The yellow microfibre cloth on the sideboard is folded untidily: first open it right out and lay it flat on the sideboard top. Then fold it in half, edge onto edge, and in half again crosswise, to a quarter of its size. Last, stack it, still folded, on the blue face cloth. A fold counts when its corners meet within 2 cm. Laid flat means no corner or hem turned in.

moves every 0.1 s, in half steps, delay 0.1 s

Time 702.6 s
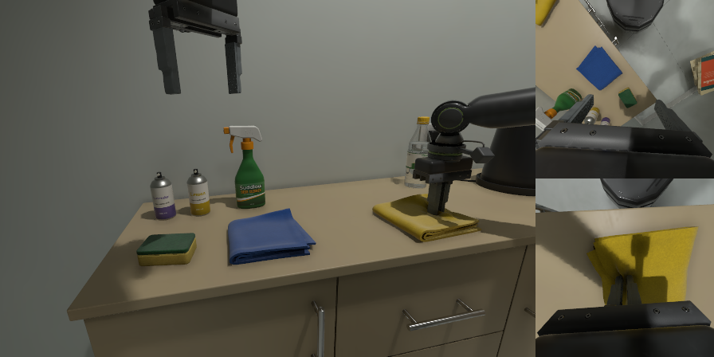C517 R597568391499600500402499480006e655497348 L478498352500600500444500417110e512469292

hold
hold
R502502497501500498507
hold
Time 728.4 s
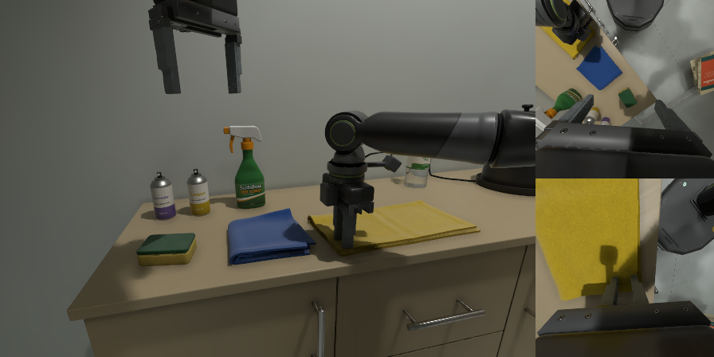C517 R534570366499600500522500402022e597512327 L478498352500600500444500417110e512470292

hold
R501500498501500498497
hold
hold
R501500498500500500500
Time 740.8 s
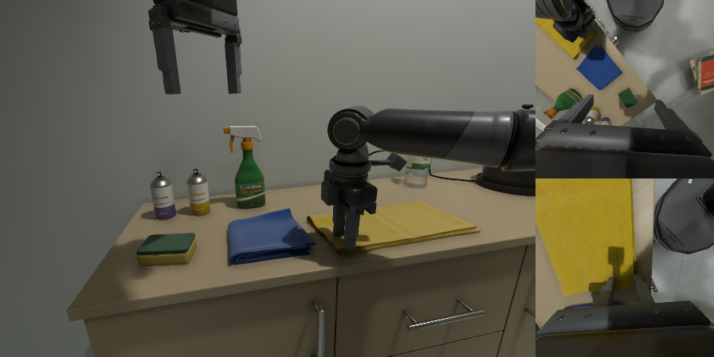C517 R534570364499600506519506402034e597512321 L478498352500600500444500417110e512470292

hold
hold
R501500498500502500497
R500500500
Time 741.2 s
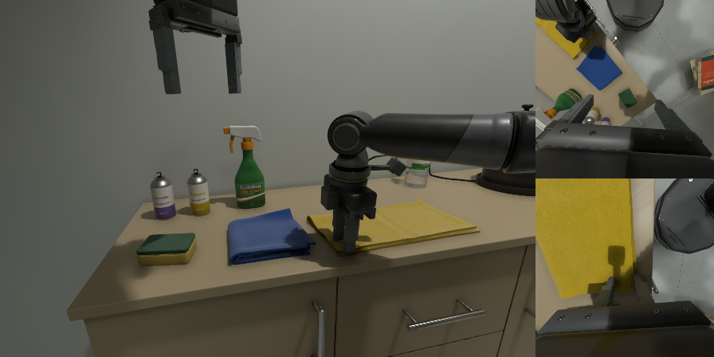C517 R534570364499600506519506402034e597513321 L478498352500600500444500417110e512469292

R500500500
R500500503
R500500503500500500497
R500500503
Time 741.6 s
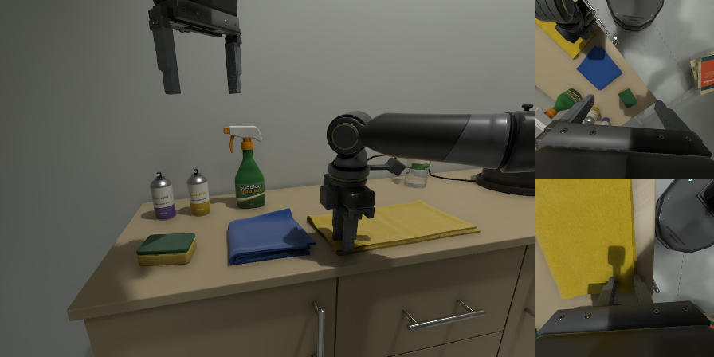C517 R534570365499600506519506402028e597512322 L478498352500600500444500417110e512469292

R502500501500500500497
R502500501
R500500503501500498497
hold
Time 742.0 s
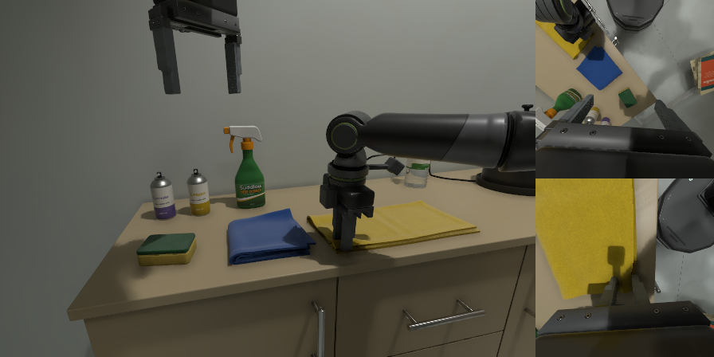C517 R534570366499600506519506402022e596512323 L478498352500600500444500417110e512469292

R499498502500500500497
R500498503
R502500501500500500497
R502500501
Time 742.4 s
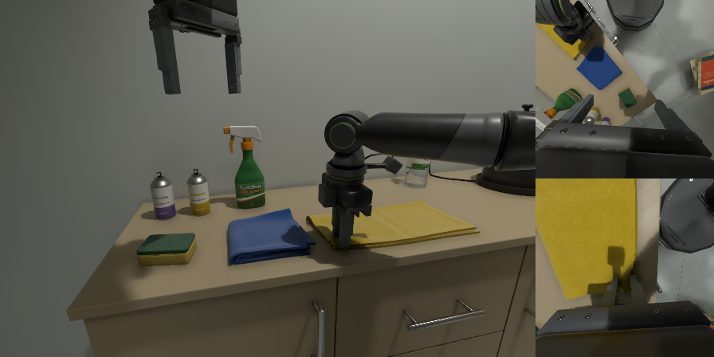C517 R533570367499600506518506402016e596512324 L478498352500600500444500417110e512469292

R500500503502500501497
hold
R501500498500500500497
hold
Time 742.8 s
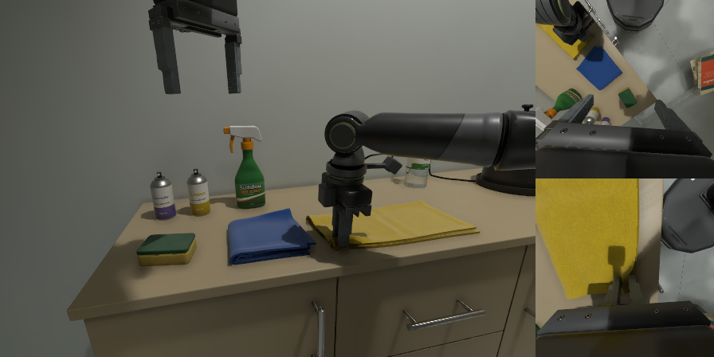C517 R533570367499600506518506402011e596512324 L478498352500600500444500417110e512469292

R501500498500500500497
hold
R501498498
R501492498
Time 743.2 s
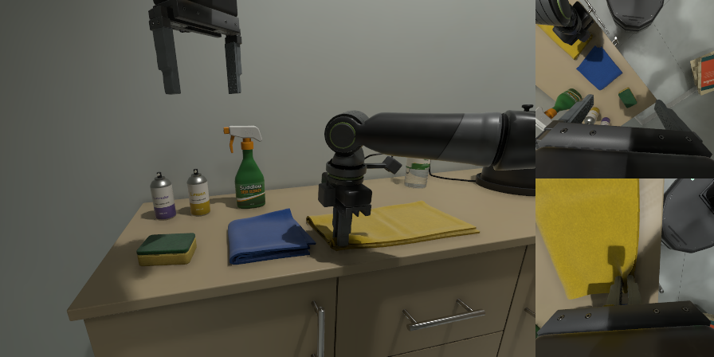C517 R533570367499600506518506402009e596512324 L478498352500600500444500417110e512469292

R500484500
R500480500
R500482500
R500488497
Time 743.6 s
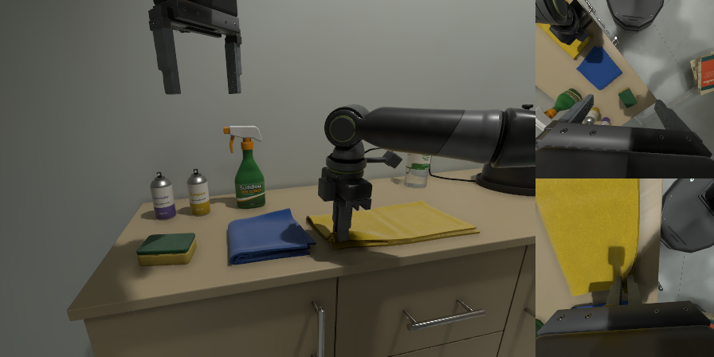C517 R533567368499600506518506402009e596512325 L478498352500600500444500417110e512470292

hold
R500498497
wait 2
R501508496
R501520496
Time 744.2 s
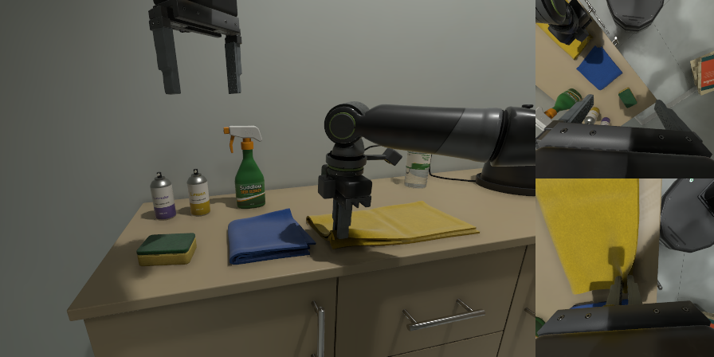C517 R533567368499600506518506402009e596512325 L478498352500600500444500417110e512470292

R501516496
hold
hold
R502498497500500500511
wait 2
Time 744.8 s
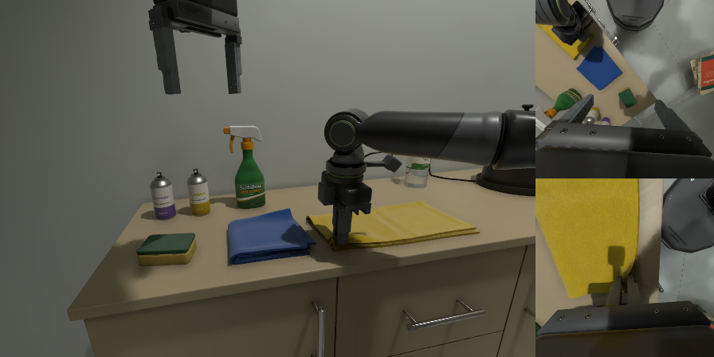C517 R533569367499600506518506402009e596512324 L478498352500600500444500417110e512470292

hold
hold
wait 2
R500496497
R500494497
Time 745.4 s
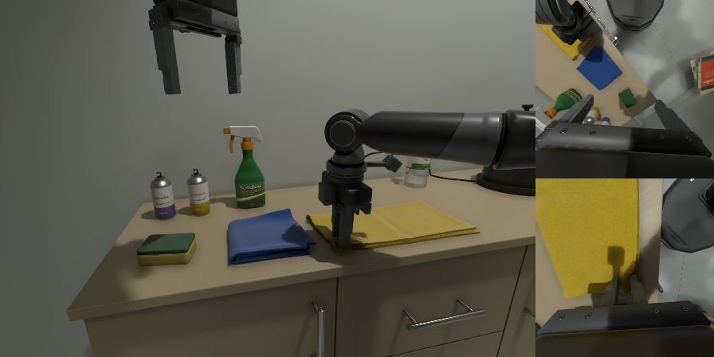C517 R533569367499600506518506402020e596512324 L478498352500600500444500417110e512470292

R500494497
R501494498
hold
hold
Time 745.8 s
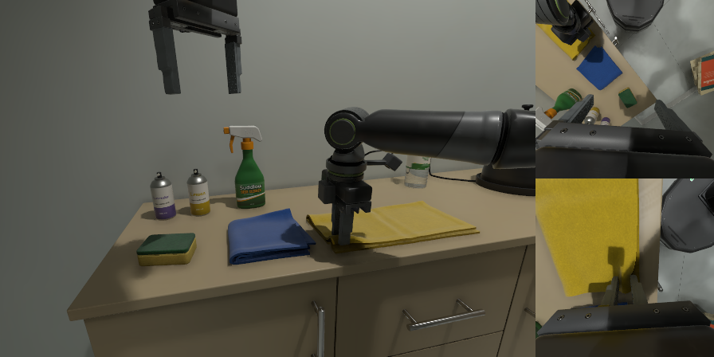C517 R533568367499600506518506402020e596512324 L478498352500600500444500417110e512470292

hold
R500498497500500500497
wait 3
R502498497500500500497
hold
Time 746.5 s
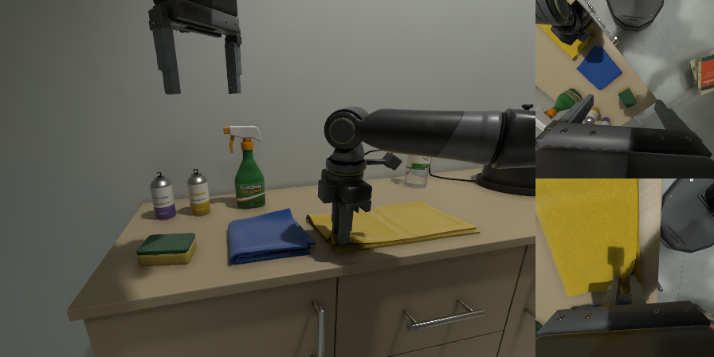C517 R533568367499600506518506402014e596512324 L478498352500600500444500417110e512470292

R501500498500500500497
hold
R500498497502500501497
hold
